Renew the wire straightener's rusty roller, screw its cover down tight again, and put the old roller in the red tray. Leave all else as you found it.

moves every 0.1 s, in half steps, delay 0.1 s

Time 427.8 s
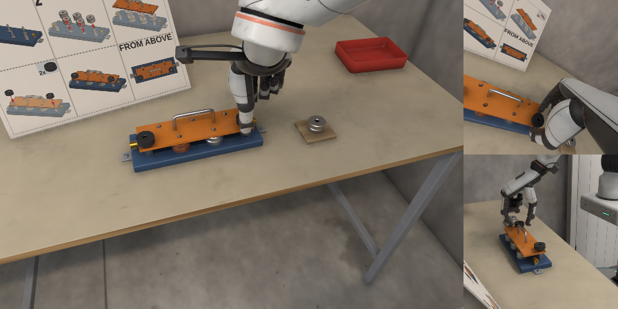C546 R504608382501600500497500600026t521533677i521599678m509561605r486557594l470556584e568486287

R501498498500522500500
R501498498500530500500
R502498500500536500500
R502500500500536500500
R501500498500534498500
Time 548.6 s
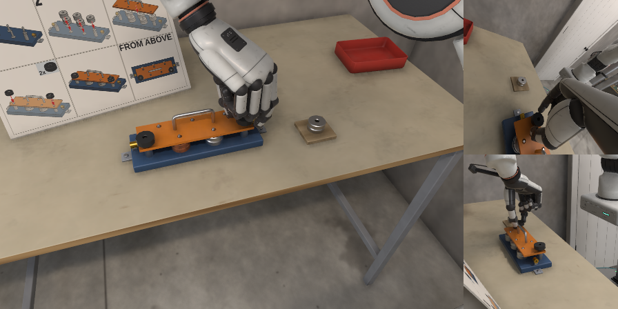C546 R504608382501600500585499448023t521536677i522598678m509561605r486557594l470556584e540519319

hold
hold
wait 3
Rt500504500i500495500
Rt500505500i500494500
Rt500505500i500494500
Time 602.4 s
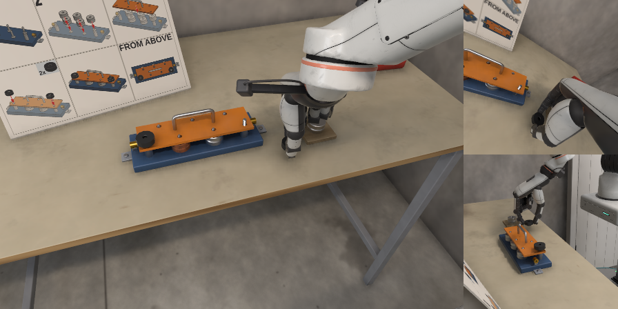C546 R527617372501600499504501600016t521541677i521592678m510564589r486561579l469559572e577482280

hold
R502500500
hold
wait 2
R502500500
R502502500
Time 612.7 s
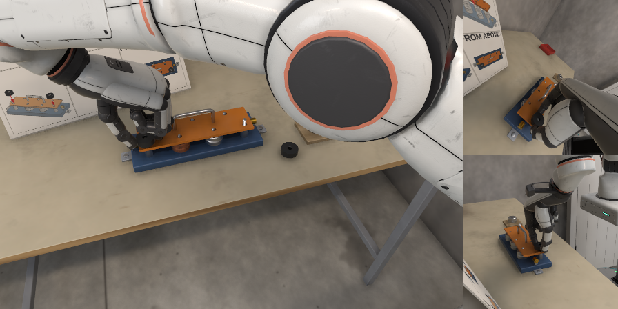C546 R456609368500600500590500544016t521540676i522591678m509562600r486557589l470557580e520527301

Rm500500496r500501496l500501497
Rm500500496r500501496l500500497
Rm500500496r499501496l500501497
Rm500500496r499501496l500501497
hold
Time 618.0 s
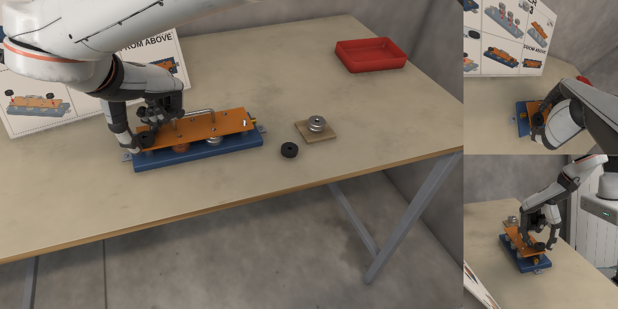C546 R456608367499600500538501592023t522536676i521598678m509562605r486557594l469555584e534505292

R502500500500534500500
R502498500500532500500
R504498499500530498500
R504500499500530498500
R502500500500532500500
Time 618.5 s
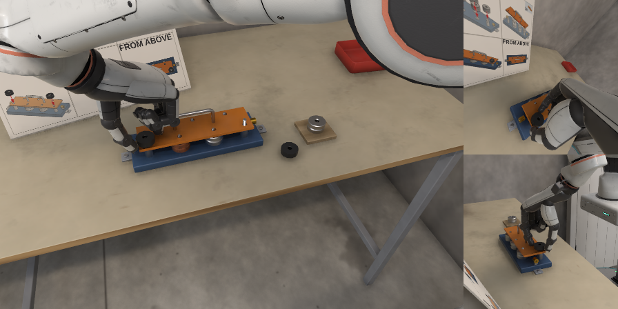C546 R456608367499600500567500574023t522536676i521598678m509562605r486557594l470556584e527513295

R502498501500530500500
R502498500498520500500
hold
R504498499500500500500
hold
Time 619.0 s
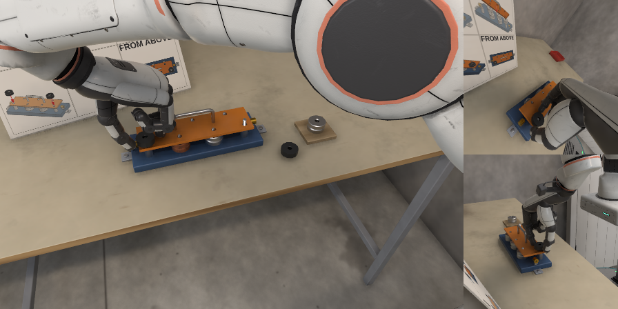C546 R456608367499600500581501559023t522536676i521598678m509562605r486557594l470556584e523520298

hold
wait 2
Rt500503500i500495500
Rt500504500
Ri500495500
Rt499499500i500494500
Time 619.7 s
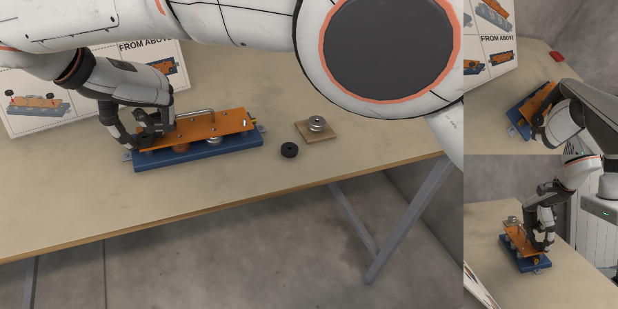C546 R456609367499600500581501559019t522538676i522594678m509562605r486557594l470556584e523520298

hold
Rt500501500i500498499
Rt500506499i500495498m500500498r500500498l500500499
Rt501510498i501492497m500499495r500500496l500500496
Rt500510498i501491498m500499495r500500496l501500496
Ri501491498m500500495r500500496l501501496
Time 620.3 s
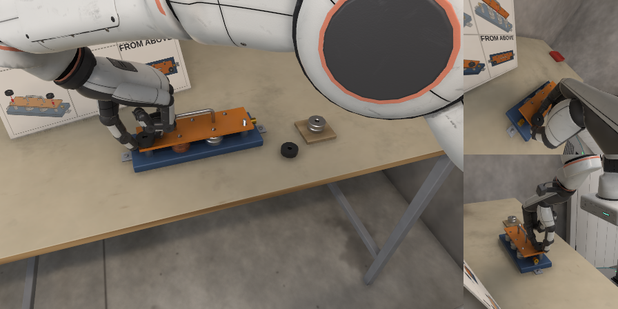C546 R456609367499600500581501559017t522539676i521591678m509562603r486557592l470556583e523520298

Rm500500495r500500496l501501496
Rr500501496
Rm500500496r500501496l500501497
Rt501509498m500500496r500501496l500501497
hold
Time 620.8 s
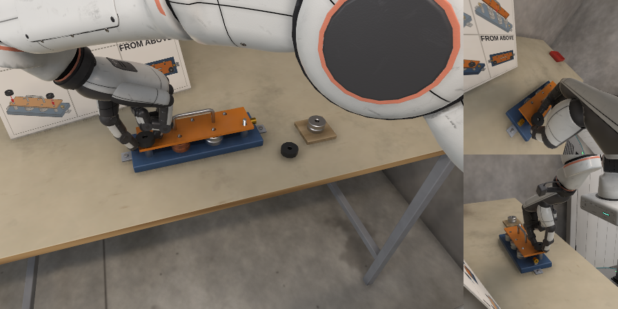C546 R456609367499600500581501559016t521539676i521591678m509562596r486557585l470557577e523520298

Rm500500496r499501497l500501497
hold
Rm500501497r499502498l500501498
hold
Rm499502499r500502498
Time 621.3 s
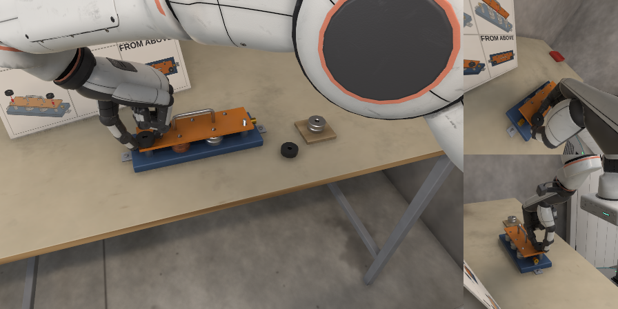C546 R456609367499600500581501559016t522539676i521591678m510563590r486559581l469559573e523520298

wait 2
R502498500500490500500
R502498500500476500500
R502496500500470500500
R502496500500468500500
R502496500500468502500
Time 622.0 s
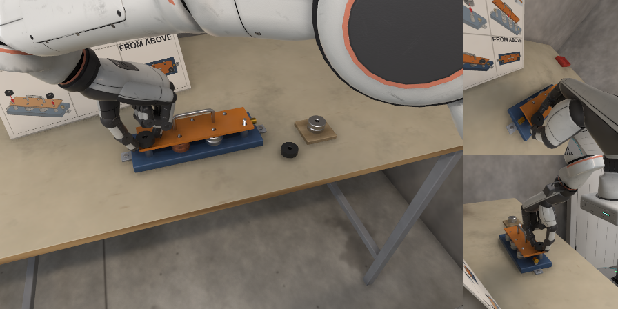C546 R456609367500600499572500570017t522539676i521591678m509564589r486560580l469559572e526516296

R504496499500470502500
R504496499500470502500
R502496500502468501500
R502496500502466501500
R501496498500466500500
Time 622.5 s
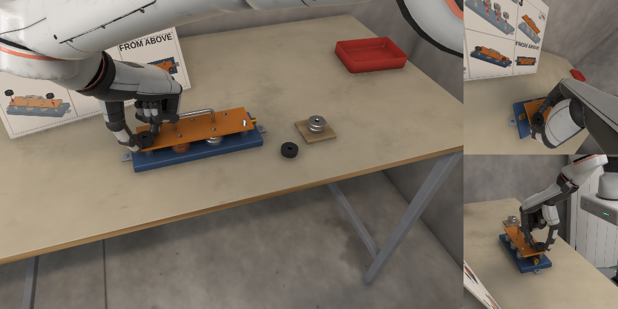C546 R456609367500600500547500588017t522539676i521591678m509564589r486560580l469559572e532507293

R503494497500468500500
R504494499500468502500
R502496500500466502500
R502496500500466502500
R503496497500468502500
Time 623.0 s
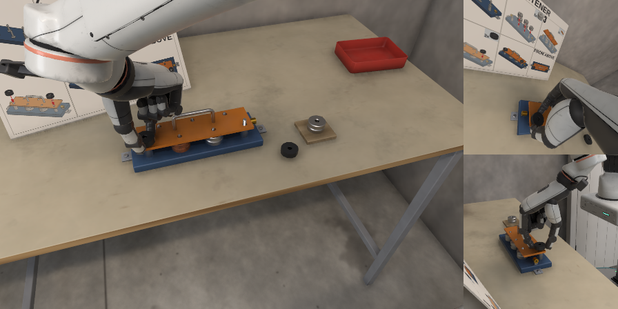C546 R457609367500600500517500599017t523540676i521591678m509564589r486560580l469559572e539500290

R504496499500468502500
R504496499500466502500
R504494499500466502500t499508498i502490497r500501499
R504496499500466500500
R502496500498472500500
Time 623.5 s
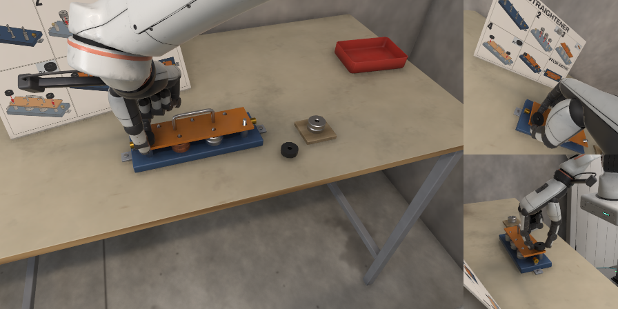C546 R457609367500600500488500599017t523540676i521592678m509564589r486560580l469559572e546496289

R502494500499486502500
hold
hold
R502498500500500500500
R502496500
hold
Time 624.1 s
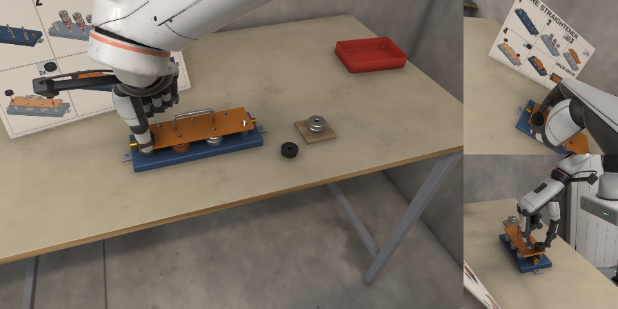C546 R457609367500600499472501596017t522540676i522591678m509564589r486561579l469559572e548494290

hold
R501494498
hold
R502498500
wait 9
R503496497
hold
hold
hold
hold
R502498500
hold
hold
Ri501492498
Rt500503499i500497499
Rt500499500i500501500
Rt500499500i500501500
Rt500498500i500502500
Rt500498500
hold
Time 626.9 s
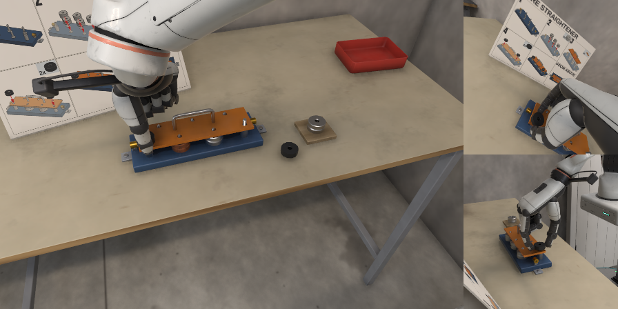C546 R457609367500600499472501596020t521537676i522594678m509564589r486561579l469559572e548495290

Ri500502500m500498504r500498503l501498503
Ri500502500m500497506r500498505l500498505
Ri500502500m500499511r500496507l501496506
Rm500500508r500498508l501499507
Rr500500506
Rm500500503r500501505l500501504
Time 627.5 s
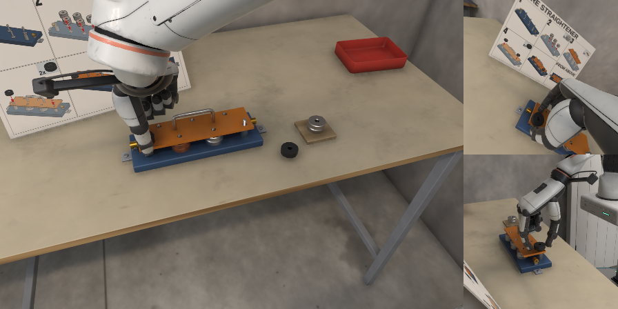C546 R457609367500600499472501596022t521536676i522597678m509562600r486557587l470555579e548495290

Ri499500500m500500503r500500503
Rm500500503r500500503l500500502
R502496500m500500503r500500502
Rm500501503l501499501
hold
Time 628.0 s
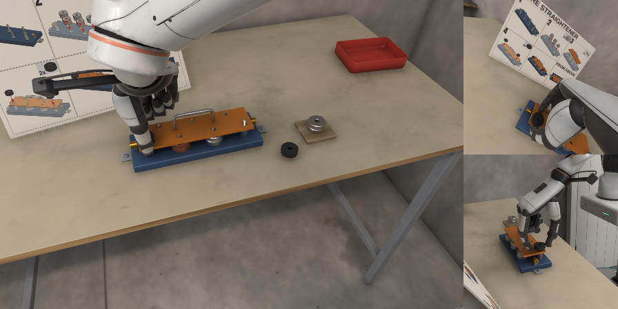C546 R457608367500600499472501596022t521536676i521598678m509561604r486558593l469556584e548495290

hold
R502498500500506500500
R502498500500520500500
R501498498500530500500
R501498498500534500500
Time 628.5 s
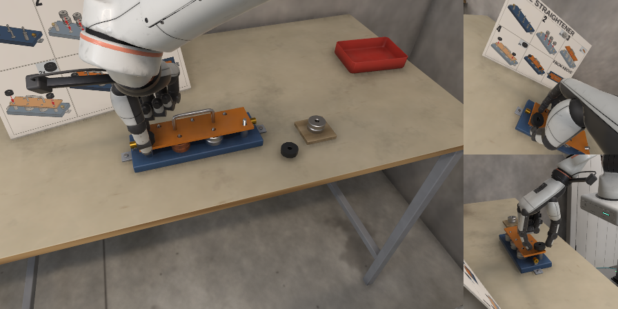C546 R457608367500600499482501598022t521536676i521598678m509562605r486557594l470555584e547495290

R501498498500536500500
R501498498500536500500
R503498497501534498500
R501498498501534498500
R502498500500534498500
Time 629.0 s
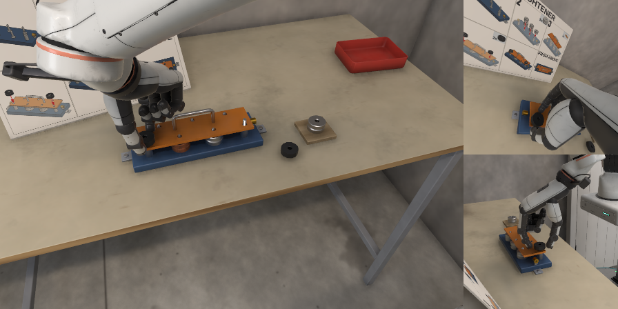C546 R457608367499600500515501599022t521536676i521598678m509562605r486557594l470555584e541499290

R502500500500534498500
R501500498500532500500
R501500498500532500500
R502498500500532498500
R502498500500532498500
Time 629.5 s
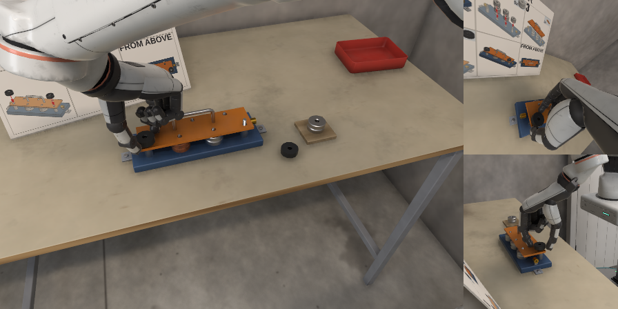C546 R456608367499600500546501589022t521536676i521598678m509562605r486557594l470555584e534506292

R502498500500532500500
R502498500500530500500
R504498499500532498500
R504500499498530499500
R502500500498530500500
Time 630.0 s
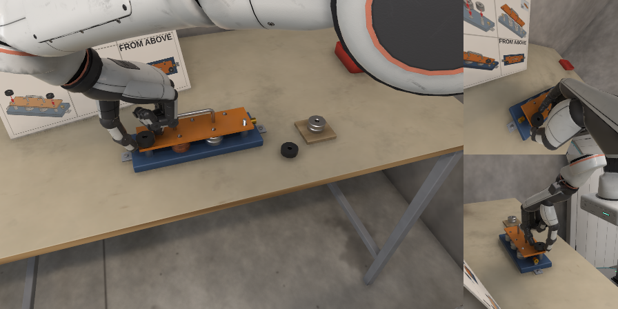C546 R456608367500600500571500571022t521536676i521598678m509562605r486557594l470555584e527514295

R502498500500528500500
R502498500500516500500
hold
R504498499500500500500
hold
R504498499
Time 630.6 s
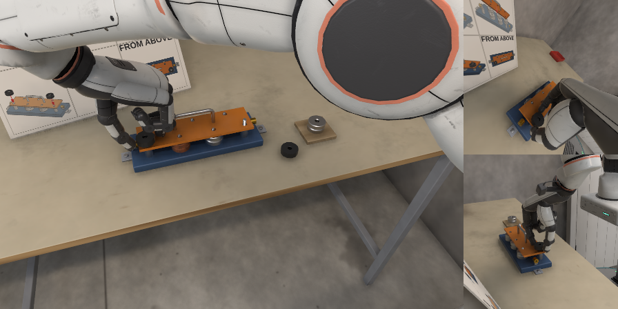C546 R456608367499600500581501559022t521536676i521598678m509562605r486557594l470555584e523520298

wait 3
Rt500503500i500496500
hold
Rt500503500i500495500
Rt500498500i500495500
Ri500495500
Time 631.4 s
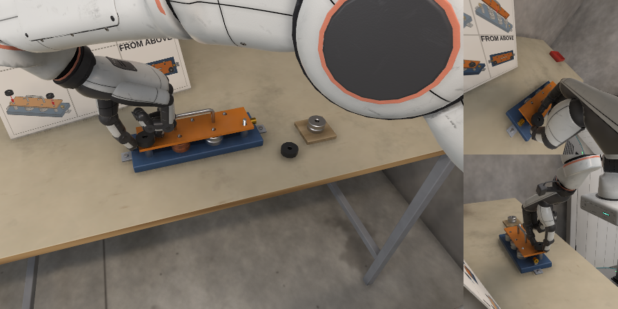C546 R456608367499600500581501559018t521538676i521594678m509562606r486557594l470555584e523520298

Rt500499500i500499500
Rt500504500i500496499m500500499r500500499
Rt501509499i501493498m500499495r500500496l500501497
Rt501510498i501491497l501501496
Rm500500495r500500496
Rt500510498i501490498m500500495r499500496l501501496
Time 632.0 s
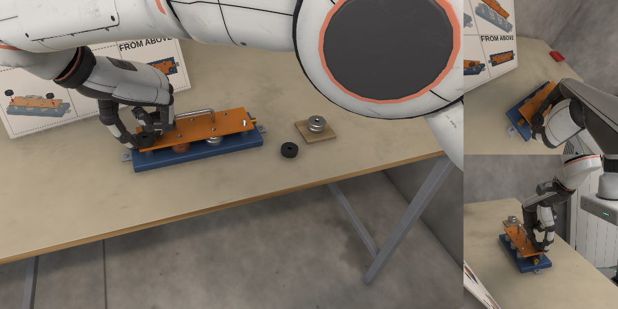C546 R456608368499600500581501559016t521539676i522591678m509561602r486557590l470556582e523520298

Rr499500496
Rm500500496r500501496l500501497
Rt501509498m500500496r500501496l500501497
hold
Rm500500496r500501496l500501497
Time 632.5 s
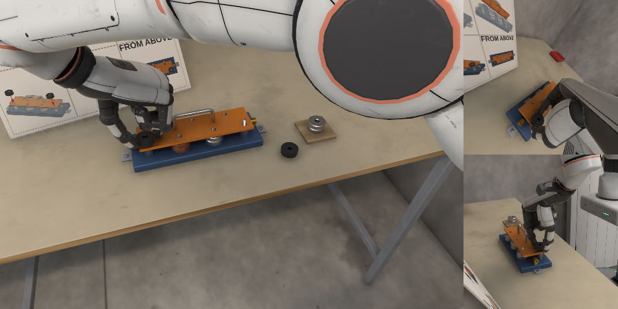C546 R456608368499600500581501559016t521540676i521591678m509562595r486558585l470558576e523520298

hold
Rm500501497l500501498
Rm500502498r499502498l500501498
hold
hold
R502498500500494500500
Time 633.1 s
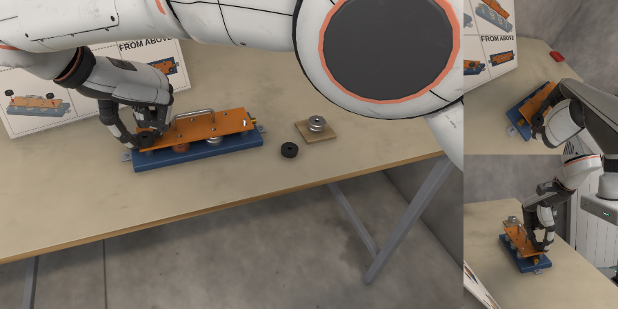C546 R456608368499600500581501559016t521540676i521591678m510563590r486560580l469559572e523520298

R502498500500480500500
R502498500500472500500
R504498499500470500500
R504496499500468502500
R501496498500468502500
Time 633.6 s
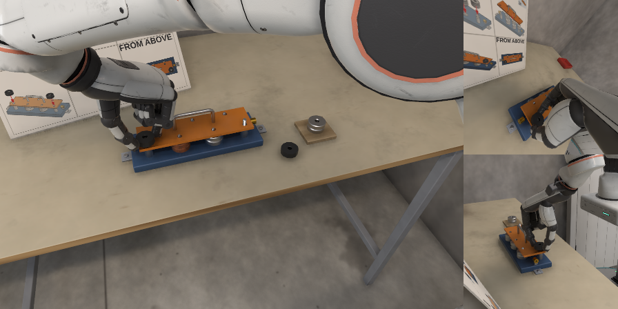C546 R456608367500600499569500573017t522540676i521591678m510564590r486560580l469560572e526515296

R501496498500468502500
R502496500500468500500
R502496500500468500500
R502496500500468502500
R504496499500468502500
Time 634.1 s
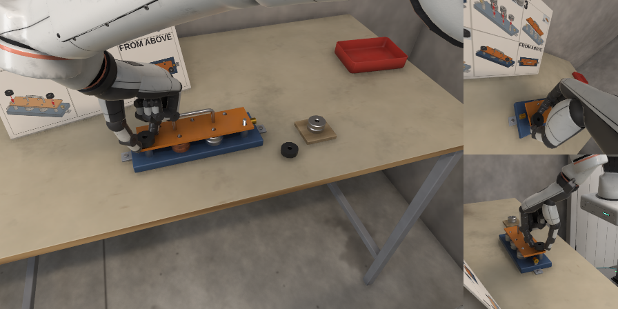C546 R456608367501600499543501590016t522540676i521591678m510564590r486560580l469560572e533506292

R504496499500466502500
R502496500500468502500
R501496498500468502500
R501496498500466502500t499509498m500500499r500501499
R504496499500466502500
